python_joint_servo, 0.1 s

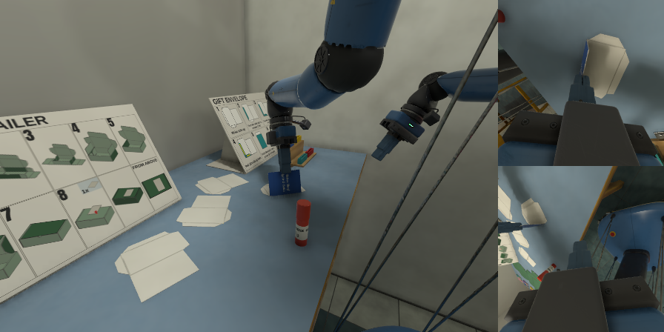R joints -10 -19 106 32 -76 16, 334 -57 110, 11 54 -84, -17 -82 -55, 0. L joints -2 7 78 0 -104 90, 398 206 72, -33 1 -94, 94 -2 -33, 0. Torso joints 801. Base. Camera -184 464 321, 91 -23 -35, -25 -97 -2
right.servo_j([-0.168, -0.328, 1.851, 0.554, -1.333, 0.287])
right.gripper.move(0.000)
left.servo_j([-0.028, 0.118, 1.359, 0.003, -1.815, 1.576])
left.gripper.move(0.000)
torso.move(0.801)
base.move(0.000, 0.000, 0.000)

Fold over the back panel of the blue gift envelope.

right.servo_j([-0.168, -0.330, 1.852, 0.555, -1.333, 0.286])
right.gripper.move(0.001)
left.servo_j([-0.026, 0.277, 1.093, 0.004, -1.856, 1.574])
